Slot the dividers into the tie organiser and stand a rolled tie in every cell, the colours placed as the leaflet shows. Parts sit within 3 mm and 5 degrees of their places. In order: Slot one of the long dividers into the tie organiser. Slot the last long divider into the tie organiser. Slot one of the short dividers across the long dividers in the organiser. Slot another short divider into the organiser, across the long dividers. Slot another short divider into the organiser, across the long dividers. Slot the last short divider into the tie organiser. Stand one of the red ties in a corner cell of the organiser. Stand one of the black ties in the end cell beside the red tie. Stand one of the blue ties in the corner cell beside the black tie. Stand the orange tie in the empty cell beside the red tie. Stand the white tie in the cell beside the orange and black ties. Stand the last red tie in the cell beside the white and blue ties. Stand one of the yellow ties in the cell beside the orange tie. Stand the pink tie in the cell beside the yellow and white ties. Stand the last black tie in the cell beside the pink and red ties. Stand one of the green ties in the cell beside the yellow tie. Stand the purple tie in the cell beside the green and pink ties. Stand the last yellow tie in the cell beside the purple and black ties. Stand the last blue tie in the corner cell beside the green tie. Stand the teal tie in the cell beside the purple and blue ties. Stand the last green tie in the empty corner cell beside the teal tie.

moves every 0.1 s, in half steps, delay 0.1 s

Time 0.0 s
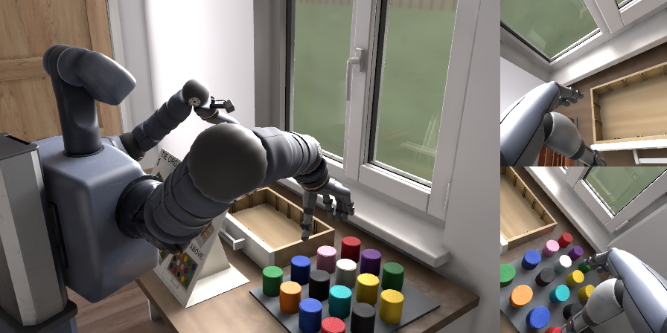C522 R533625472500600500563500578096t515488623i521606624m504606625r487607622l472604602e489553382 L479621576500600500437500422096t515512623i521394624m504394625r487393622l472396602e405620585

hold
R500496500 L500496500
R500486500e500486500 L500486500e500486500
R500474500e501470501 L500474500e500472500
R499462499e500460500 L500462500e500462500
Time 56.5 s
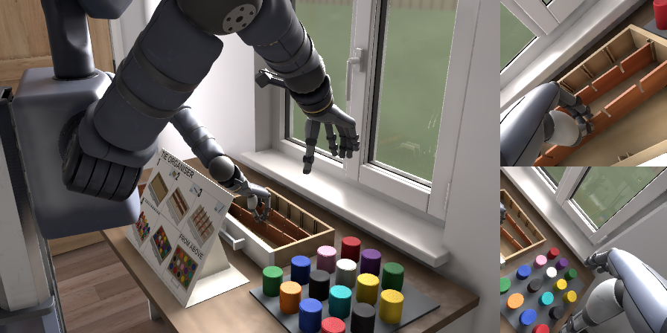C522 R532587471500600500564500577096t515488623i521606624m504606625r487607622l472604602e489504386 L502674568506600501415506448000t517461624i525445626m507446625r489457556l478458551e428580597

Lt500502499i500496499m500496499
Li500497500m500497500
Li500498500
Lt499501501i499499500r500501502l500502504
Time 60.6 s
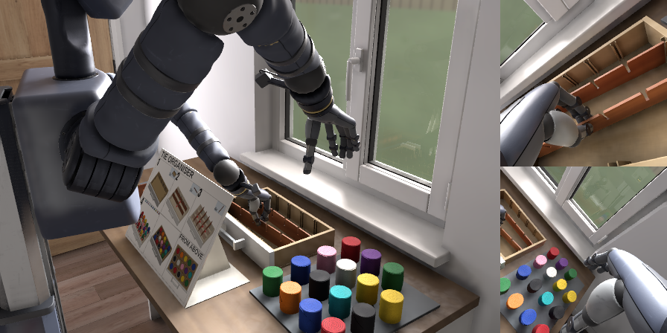C522 R533588471500600500564500577096t515488623i521606624m504606625r487607622l472604602e489504386 L502676568503600503424504435000t515460624i524447625m507445624r490460564l479461558e433582595

Lr500500497l501500497
Lr500500497l500500498
Lr500499497l500500498
L500496500
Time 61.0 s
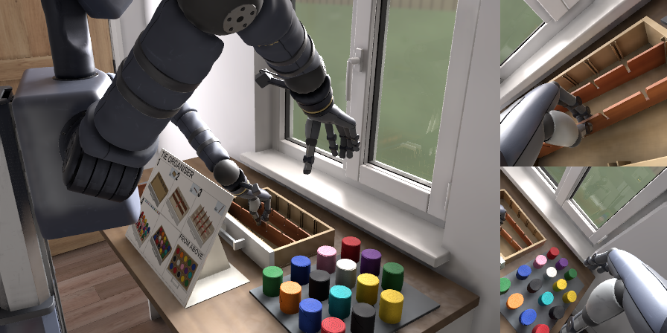C522 R533588471500600500564500577096t515488623i521606624m504606625r487607622l472604602e489504386 L502676568503600503425504435000t515459623i524447625m508445624r490460561l479461555e433582595

L500492500r500499497l500499498
L500490500
L500490500
Lt506463478m497519489r500499499l500499499
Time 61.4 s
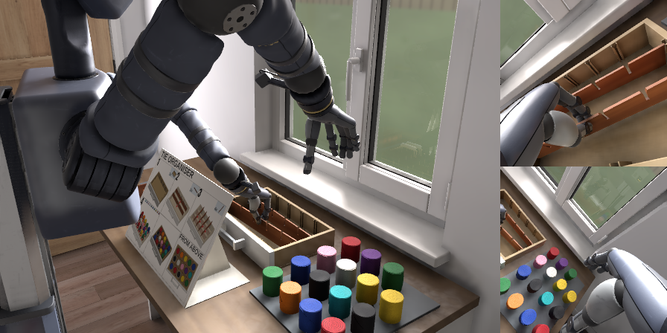C522 R533588471500600500564500577096t515488623i521606624m504606625r487607622l472604602e489504386 L502674568503600502425504434000t515459623i524447625m508445624r490459558l479460552e432582595

hold
hold
L500492500r500499499l500499499
L500484500
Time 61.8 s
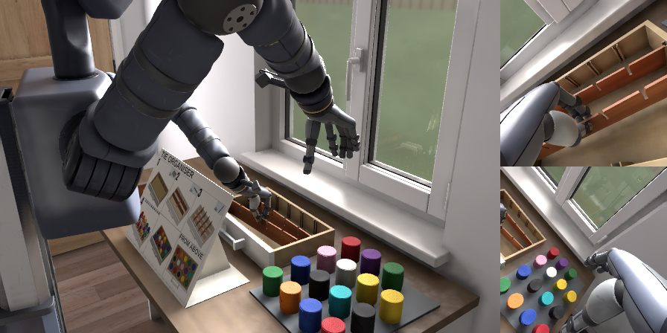C522 R533588471500600500564500577096t515488623i521606624m504606625r487607622l472604602e489504386 L502674568503600502425504435000t515459623i524447625m506445624r490458557l478459552e432581596

L498478501e499482506
L498472501
L501468502
L501468502
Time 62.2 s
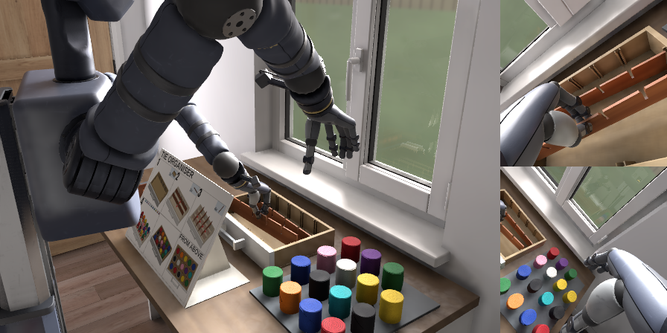C522 R533588471500600500564500577096t515488623i521606624m504606625r487607622l472604602e489505385 L502669568503600502424504435000t515459623i524447625m506445624r490457556l478458551e432578597

L501468502
L498470501
L500480500502504499500
L500490500503506498500
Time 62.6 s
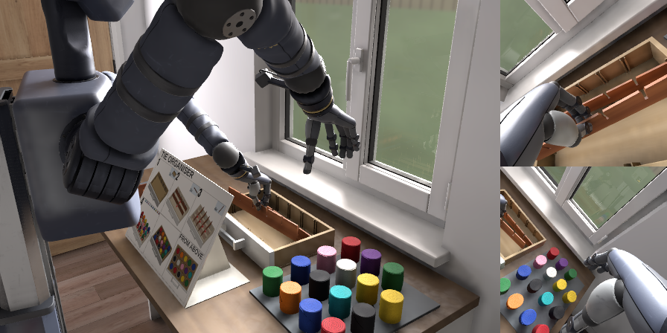C522 R533587471500600500564500577096t515488623i521606624m504606625r487607622l472604602e489505385 L502662568503600502424504435000t515459623i524447625m506445624r490457556l478458551e429575598

L499496498504508495500
L499500498504508495500
L499504498504506495500
L500502500503504498500
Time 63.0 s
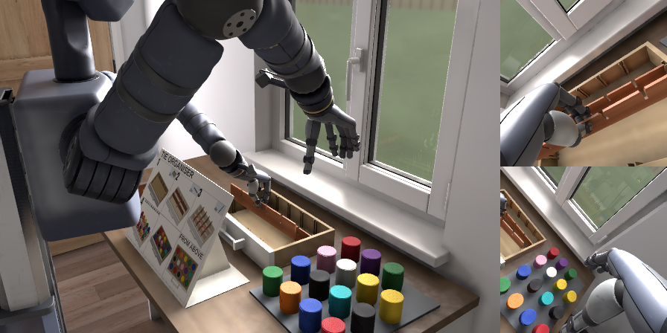C522 R533588471500600500564500577096t515488623i521606624m504606625r487607622l472604602e489505385 L502661568506600505421508439000t515459623i524447625m506445624r490457556l478458551e428575598

L500500500502502499500
hold
hold
L498500501501502497500
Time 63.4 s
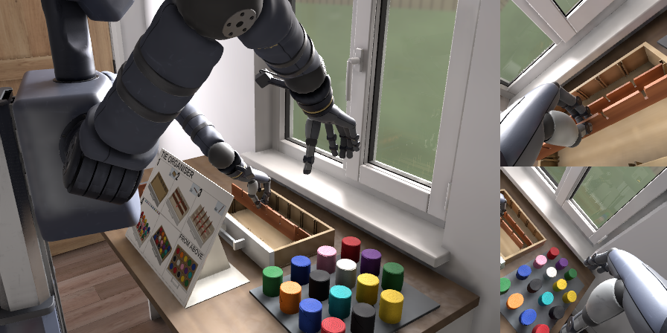C522 R533588471500600500564500577096t515488623i521606624m504606625r487607622l472604602e489505385 L502661568508599506420510441000t515459623i524447625m506445624r490457556l478458551e427575599

L498502501499504496500
hold
L499502498499504498500
hold
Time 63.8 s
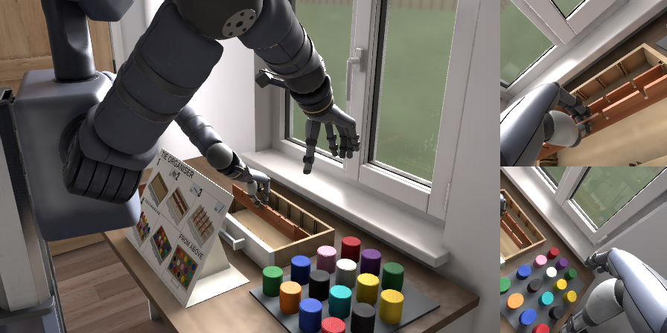C522 R533588471500600500564500577096t515488623i521606624m504606625r487607622l472604602e489505385 L502661568510599506419512442000t515459623i524447625m506445624r490457556l478458551e426576599

L500502500
L500504500
L500506500
L500508500e508500497
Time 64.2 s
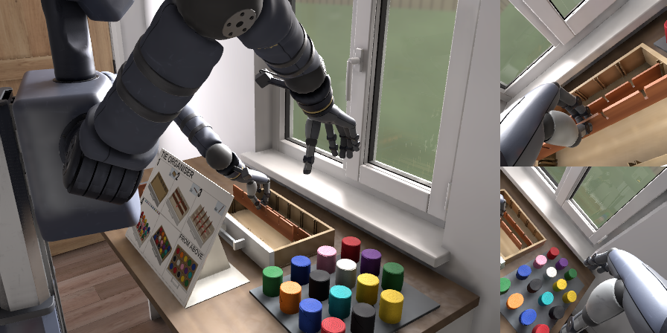C522 R533588471500600500564500577096t515488623i521606624m504606625r487607622l472604602e489505385 L502662568510599506418512443000t515459623i524447625m506445624r490457556l478458551e426576599

L500510500
L500510500
L498512501i495522489
L498510501
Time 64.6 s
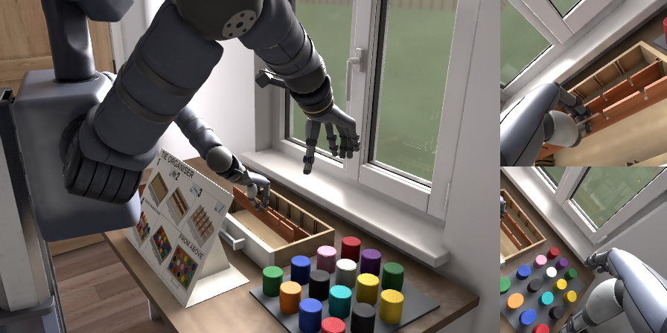C522 R533588471500600500564500577096t515488623i521606624m504606625r487607622l472604602e489505385 L502664568510599506418512443000t515459623i524447625m506446624r490457556l478458551e427576599

L498506501
hold
hold
hold
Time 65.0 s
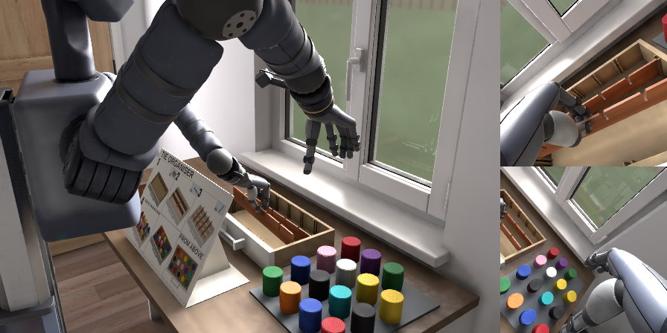C522 R533588471500600500564500577096t515488623i521606624m504606625r487607622l472604602e489505385 L502666568510599506418512443000t515459623i523447626m506446624r490457556l478458551e427577598

hold
L498500501
L500500500
L499500498t506464479i495522488
L498500501499500498500
L498502501
L500502500499500498500
L500504500496500498500
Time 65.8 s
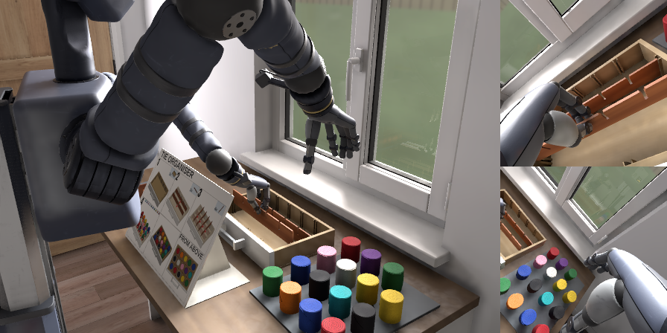C522 R533588471500600500564500577096t515488623i521606624m504606625r487607622l472604602e489505385 L502666568511599505419512443000t515459623i524447625m506446624r490457556l478458551e427578598

L498506501
L498506501497500499500
L501504502496500498500
L501504502
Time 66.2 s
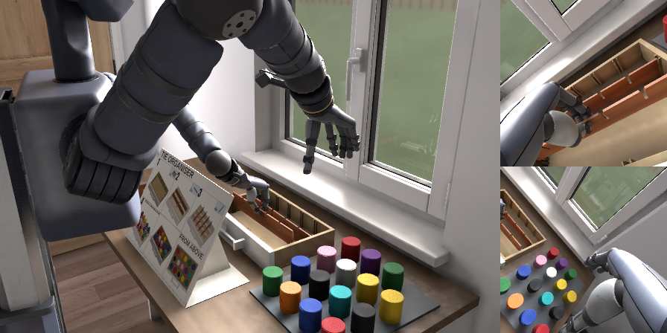C522 R533588471500600500564500577096t515488623i521606624m504606625r487607622l472604602e489505385 L502667568512599503419512443000t515459623i524447625m506446624r490457556l478458551e426578599

L498504501496500498500
L500504500
L498504501499500498500
hold
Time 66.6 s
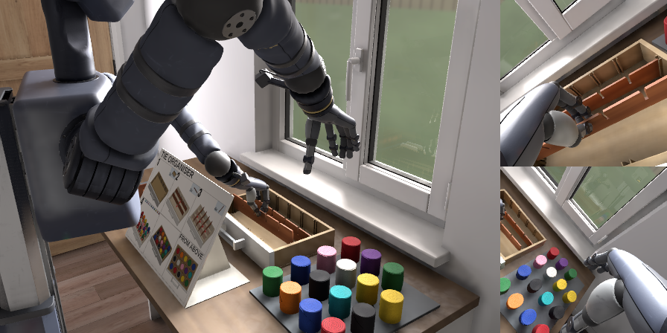C522 R533588471500600500564500577096t515488623i521606624m504606625r487607622l472604602e489505385 L502668568513599501419511442000t515459623i524447625m506446624r490457556l478458551e425579599

hold
hold
L500502500
L502504499501500502500
L501506497505500504500
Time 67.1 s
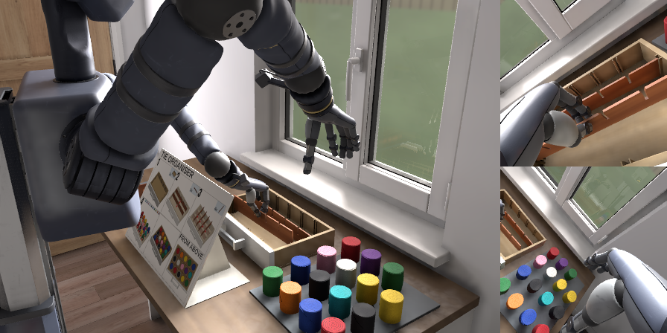C522 R533588471500600500564500577096t515488623i521606624m504606625r487607622l472604602e489505385 L502669568514599501419512442000t515459623i524447625m506446624r490457556l478458551e425579599

L501508497508500504500
L502508499
L503506498504500502500
L502506499
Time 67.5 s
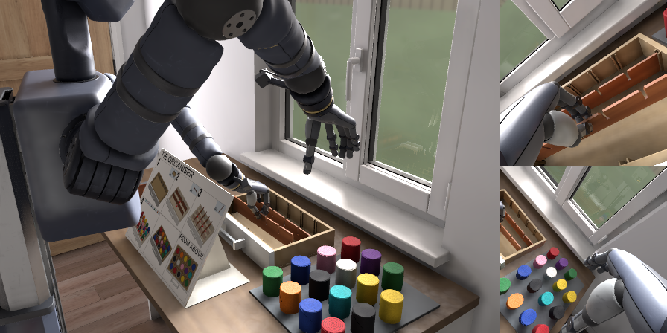C522 R533588471500600500564500577096t515488623i521606624m504606625r487607622l472604602e489505385 L502670568511599504419512442000t515459623i524447625m506446625r490457556l478458551e427580598

L499506498
L500508500e508498497
L500510500
L500512500
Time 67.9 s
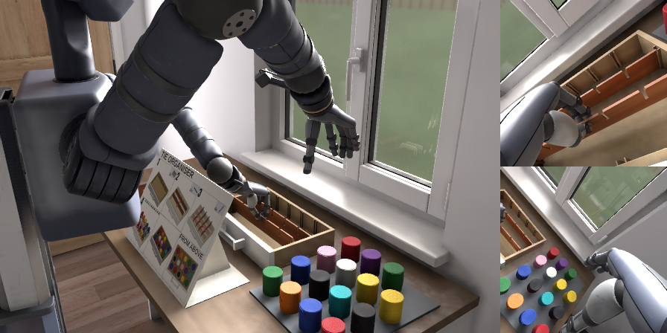C522 R533587471500600500564500577096t515488623i521606624m504606625r487607622l472604602e489505385 L502672568511599505419512443000t515459623i524447625m506446625r490457556l478458551e429581597

L500514500
L501512502
L500512500
L500510500
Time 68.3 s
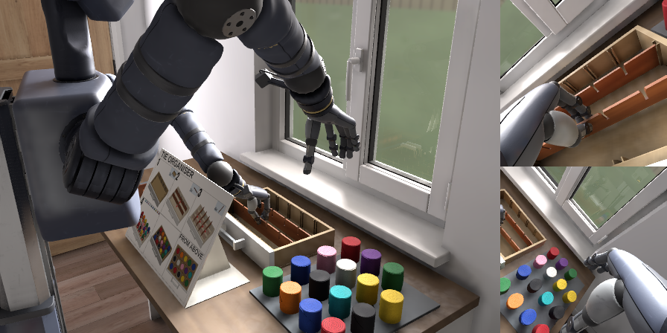C522 R533588471500600500564500577096t515488623i521606624m504606625r487607622l472604602e489505386 L502675568511599505419512443000t515459623i524447625m506446624r490457556l478458551e430582596

L501506502
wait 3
Lt503480492i496512495m500510495
Lt501500500i500501500m500501500
Lt500501500i500498500m500499500
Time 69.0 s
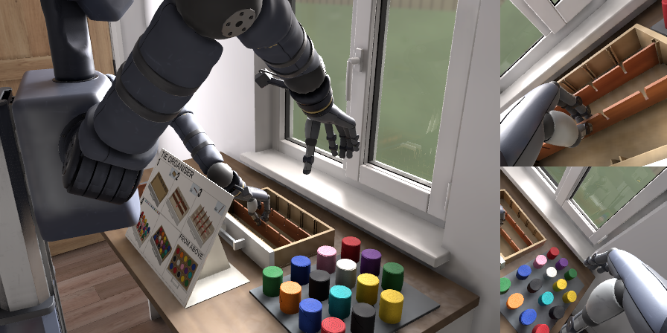C522 R532587471500600500564500577096t515488623i521606624m504606625r487607622l472604602e489505386 L503676568511599505419512443000t515459624i524447625m506446625r490457556l478458551e430583596

L500504500t500502500i501497500m499497500
L500504500t500502500i500496500m499496500
Lt500506500i500492500m500493500r500501502l500501501
Lt500507500m500495500r500503503l501503503
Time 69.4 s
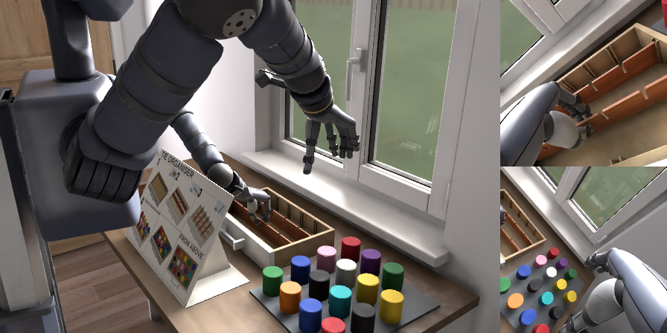C522 R533588471500600500564500577096t515488623i521606624m504606625r487607622l472604602e489505386 L503676568511599505419512443004t515463624i525444626m506443625r490457556l478458551e430583596

Lt500505500r500502506l500501504
Lt500502500r500501504l500500505
Li499500500m501500500r500500503l501501504
Lr500500502l501501504
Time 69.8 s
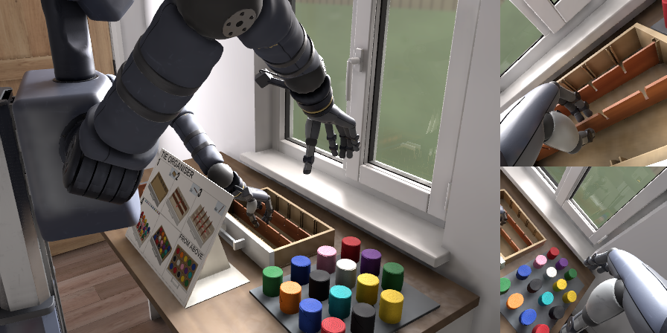C522 R533588471500600500564500577096t515488623i521606624m504606625r487607622l472604602e489505386 L503676568511599505419512443016t515469624i524437625m506438625r490460561l478460555e430583596

L500498500r500500502l501501503
Lr500500502
Lr500500502
Lr500500502
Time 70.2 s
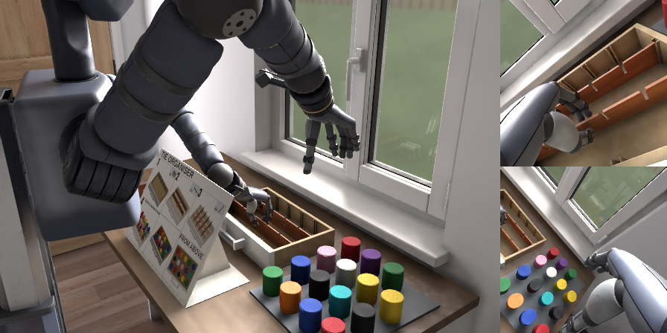C522 R533588471500600500564500577096t515488623i521606624m504606625r487607622l472604602e489505386 L503676568511599505419512443016t515469624i523438625m507438625r490460565l479461559e430583596

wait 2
L499476503
L499454506500502500500
L497444514500504500500e476462514
L491446523500510500500
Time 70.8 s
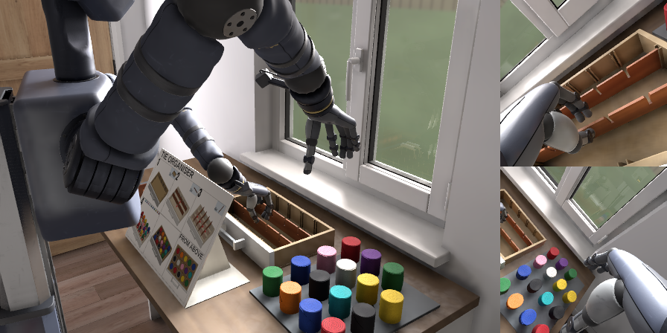C522 R533588471500600500564500577096t515488623i521606624m504606625r487607622l472604602e489505386 L503671569511599505419512443016t515469624i523438625m507438625r490460566l479461560e428580598

L486454533501520502500
L481466544499528503500
L478474553498532501500e422476516
L475480560501534502500e417484512
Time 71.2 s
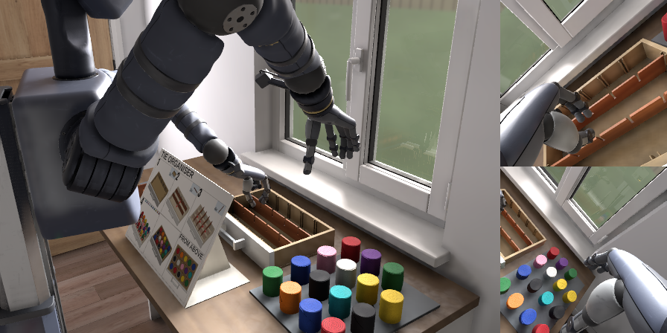C522 R533588471500600500564500577096t515488623i521606624m504606625r487607622l472604602e489504386 L500661576510599504411511455016t515469624i523438625m507438625r490460566l479461560e417572602

L474480561501534502500e421486507
L474476561501534502500e430484504
L470480556501534502500e442484500
L472482548500532500500
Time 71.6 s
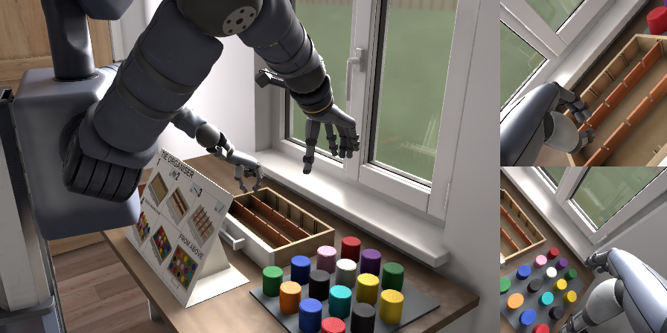C522 R532588471500600500564500577096t515488623i521606624m504606625r487607622l472604602e489505386 L494656589510599502403510479016t515469624i523438625m507438625r490460566l479461560e400569603

L473488539500526500500
L477492530501522502500
L478496524501518502500e486486497
L477498523501518502500e482500498
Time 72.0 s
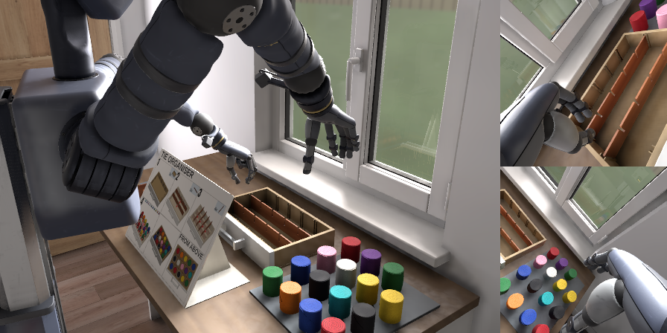C522 R533588471500600500564500577096t515488623i521606624m504606625r487607622l472604602e489504386 L488653598510600500400510500016t515469624i523438625m507438625r490460566l479461560e394563603

L472500523499520503500e473514496
L469500526499522503500e471518496
Re499506496 L467500527500526500500e471522496
L462500530500530500500
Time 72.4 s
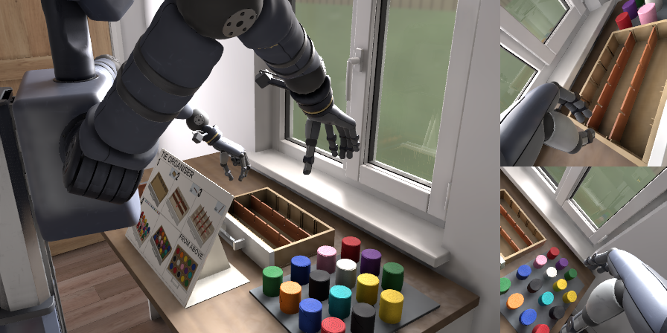C522 R533588471500600500564500577096t515488623i521606624m504606625r487607622l472604602e489506385 L482653604508600499401508514016t515469624i523438625m507438625r490460566l479461560e388566602

L456502535501532502500
L455500537501534502500
L454500538501536502500
L452500537501534502500
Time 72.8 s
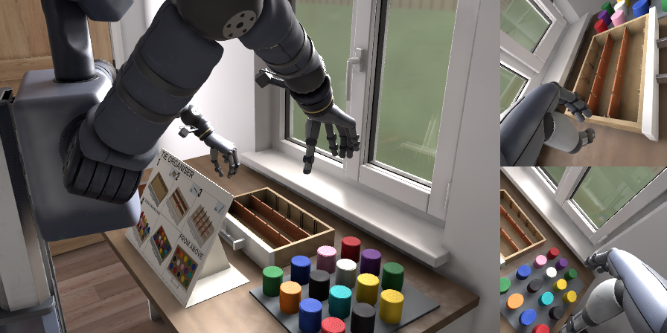C522 R533587471500600500564500577096t515488623i521606624m504606625r487607622l472604602e489506385 L473653611507600498407508537016t515469624i523438625m507438625r490460566l479461560e384568601

L451502535501534502500
L446504531501534502500
L440506526499532503500
L432508517499528503500
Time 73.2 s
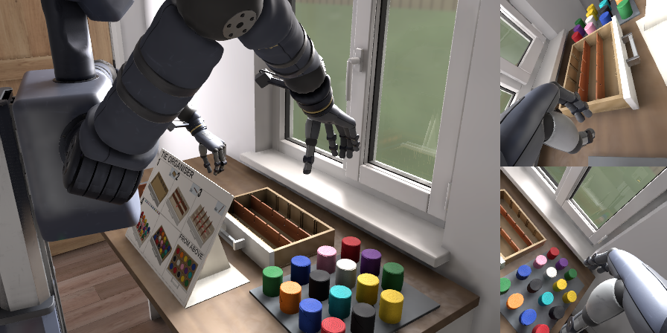C522 R533588471500600500564500577096t515488623i521606624m504606625r487607622l472604602e489506385 L462654619506600497420507560016t515469624i523438625m507438625r490460566l479461560e384569602

L426510509501524502500
L426516504501522502500
L427524503501522502500
L438536501501518502500
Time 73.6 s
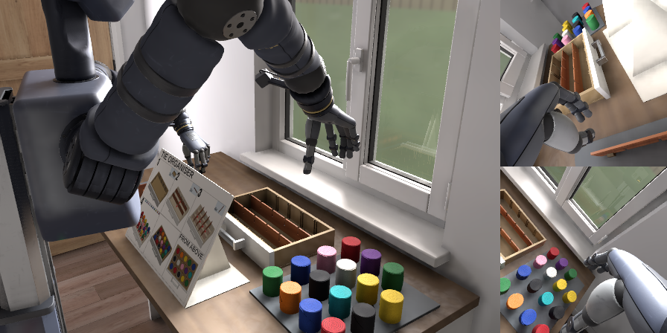C522 R533588471500600500564500577096t515488623i521606624m504606625r487607622l472604602e489506385 L446656621504600496433506574016t515469624i523438625m507438625r490460566l479461560e380569601

L450544500499510503500
L464546497498504501500
L479542497
L490526499
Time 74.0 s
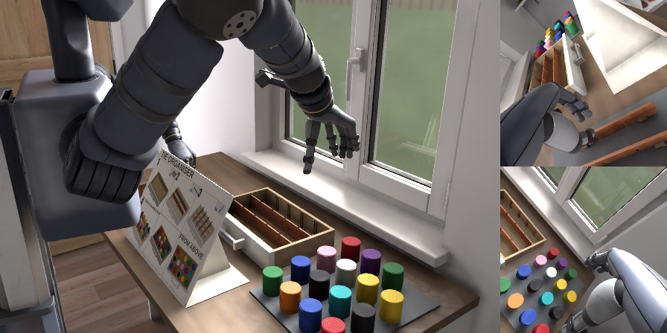C522 R533588471500600500564500577096t515488623i521606624m504606625r487607622l472604602e489506385 L434665621503600495440506580016t515469624i523438625m507438625r490460566l479461560e380570600

hold
hold
hold
hold
L501502497
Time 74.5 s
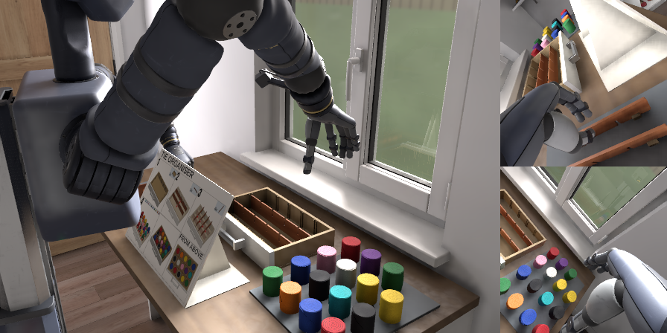C522 R533588471500600500564500577096t515488623i521606624m504606625r487607622l472604602e489506385 L433668621503600495440506580016t515469624i523438625m507438625r490460566l479461560e382571601

L501506497
L501512497
L501514497
L499516498
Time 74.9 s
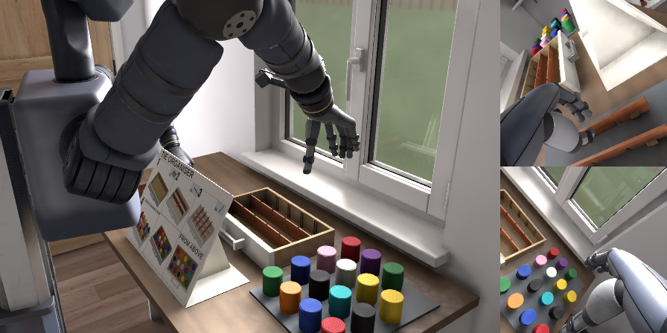C522 R533588471500600500564500577096t515488623i521606624m504606625r487607622l472604602e489506385 L433670621503600495440506580016t515469624i523438625m507438625r490460566l479461560e382571601

L499516498
L499516498
L499516498
L500512500e503510498
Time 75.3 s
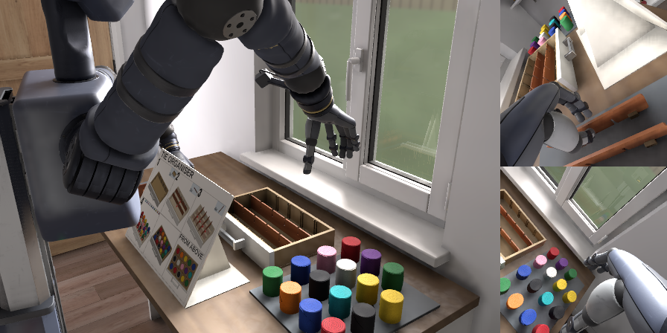C522 R533588471500600500564500577096t515488623i521606624m504606625r487607622l472604602e489506385 L433674620503600495440506580016t515469624i523438625m507438625r490460566l479461560e385573601

L500508500e499510498
L497506499
hold
hold
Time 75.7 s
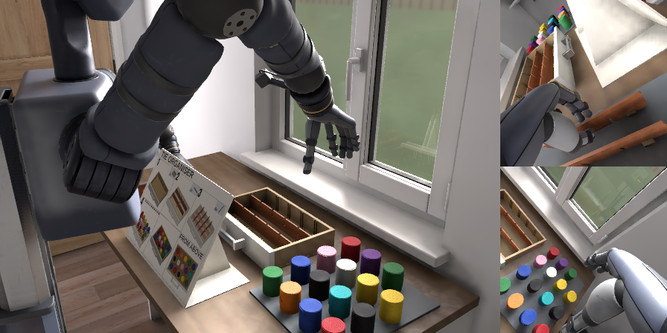C522 R533588471500600500564500577096t515488623i521606624m504606625r487607622l472604602e489505385 L433676620503600495440506580016t515469624i523438625m507438625r490460566l479461560e385574601

Lt500496500i500504500m500503500
Li500505500m500504500
Lt500496500i500505500m500504500
Lt500496500i500506500m500504500
Lt500496500i500506500m500504500
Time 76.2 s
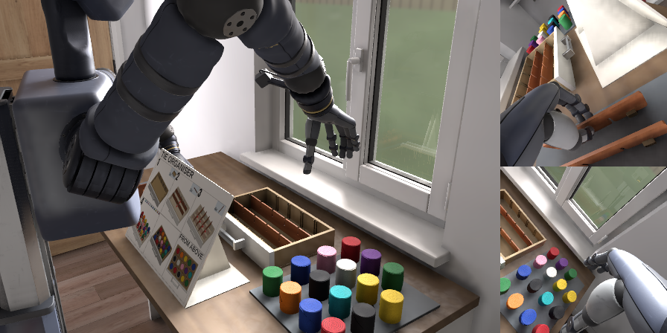C522 R533588471500600500564500577096t515488623i521606624m504606625r487607622l472604602e489505385 L433676620503600495440506580007t515465624i523443626m507442625r490460566l479461560e385574601

Lt500496500i500506499m500504500
Lt500496500i500503499m500505500
Lt500499499m499500500
Lt502483494i498508497m499506497r500499499l500500499
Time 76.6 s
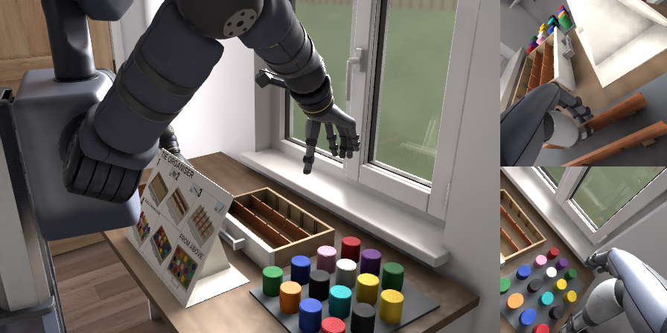C522 R533588471500600500564500577096t515488623i521606624m504606625r487607622l472604602e489505385 L433676620503600495440506580001t515463625i524447626m507446626r490460566l479461560e385574601

Lt504469485i496516493m498513492r500500497l500500497
Lt506460476i494521489m498519488
Lt506461477r500500497l501500497
Lr500500497l501499497
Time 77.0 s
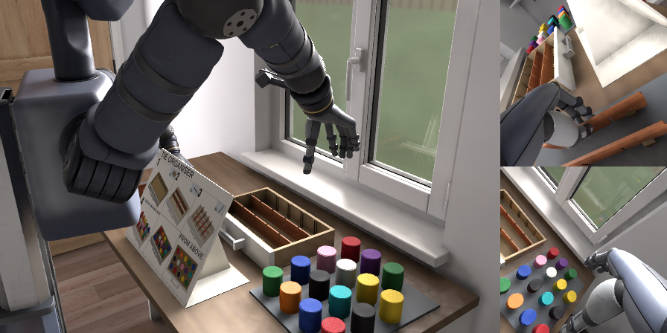C522 R533588471500600500564500577096t515488623i521606624m504606625r487607622l472604602e489505385 L433676620503600495440506580000t515460624i526448625m505447624r490460563l479461557e385574601

Li493521489r500500497
Li493522489r500500497l500500498
Lr500499497l500500498
hold
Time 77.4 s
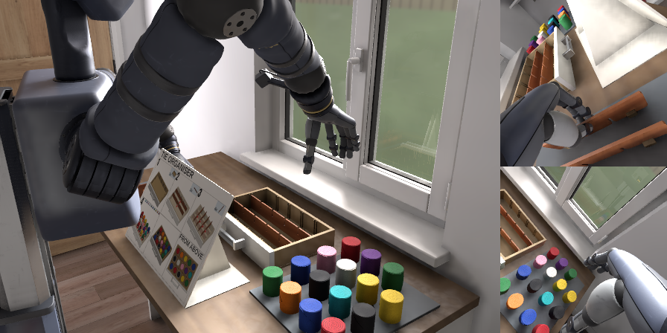C522 R533588471500600500564500577096t515488623i521606624m504606625r487607622l472604602e489505385 L433676620503600495440506580000t515460624i524448626m507447624r490460559l479460554e385574601

L500498500
L500492500r499499498l500499499
L500486500
L501476502
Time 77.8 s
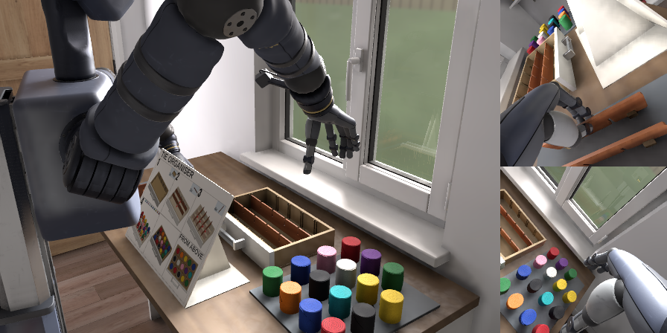C522 R533588471500600500564500577096t515488623i521606624m504606625r487607622l472604602e489505385 L433675620503600495440506580000t515460624i524448626m507447624r490459557l479460552e385574601

L501466502r500499499l500499499
L502462503
L504462502
L507464503
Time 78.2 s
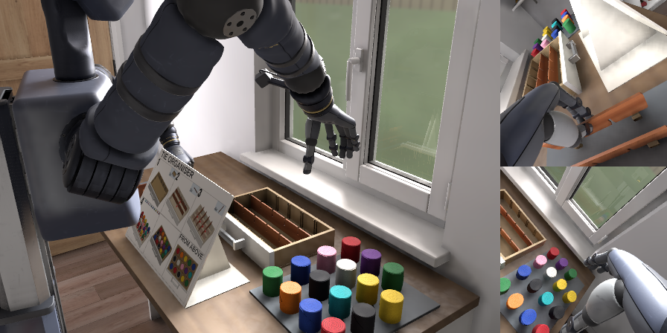C522 R533588471500600500564500577096t515488623i521606624m504606625r487607622l472604602e489505385 L433667621503600495440506580000t515460624i524448626m507447624r490458556l478458551e381571601

L507466503
L505464504
L504466502
L504472502
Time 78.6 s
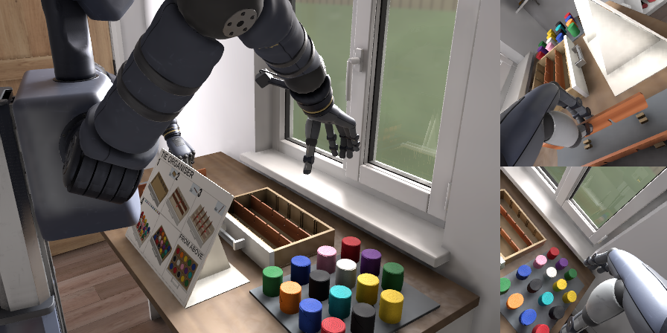C522 R533588471500600500564500577096t515488623i521606624m504606625r487607622l472604602e489505385 L435660622503600495440506580000t515460624i524448626m507447624r490458556l478458551e377569600

L504478502
L503488501
hold
hold
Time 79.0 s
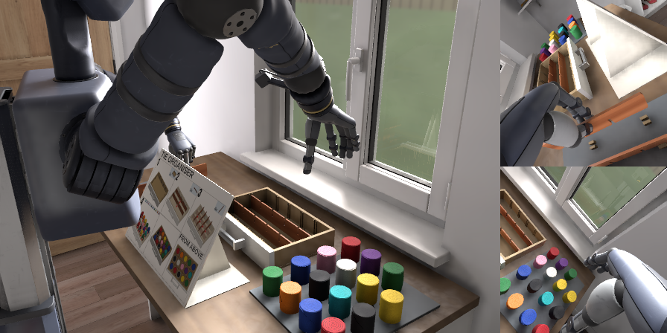C522 R533588471500600500564500577096t515488623i521606624m504606625r487607622l472604602e489505385 L435656622503600495440506580000t515460624i524448626m507447624r490458556l478458551e375568599

L523500499
L548498499
L567496499
L575494498498502501500
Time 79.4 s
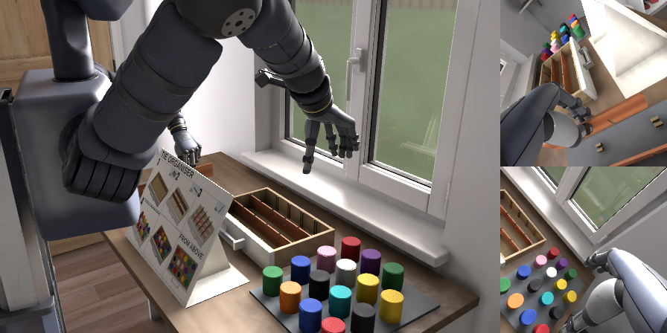C522 R532587471500600500564500577096t515488623i521606624m504606625r487607622l472604602e489505385 L442655622503600495440506580000t515460624i524448626m507447624r490458556l478458551e379569600

L583492495
L588492494
L587494490e565508507
L584496482500500500500e563504504
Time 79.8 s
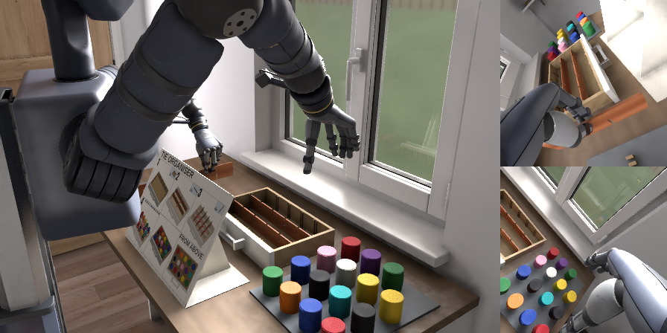C522 R533587471500600500564500577096t515488623i521606624m504606625r487607622l472604602e489505385 L461654621503600494441506580000t515460624i524448626m507447624r490458556l478458551e392573602

L577498468
L571498455498502501500
L565498447
L561500440499500498500
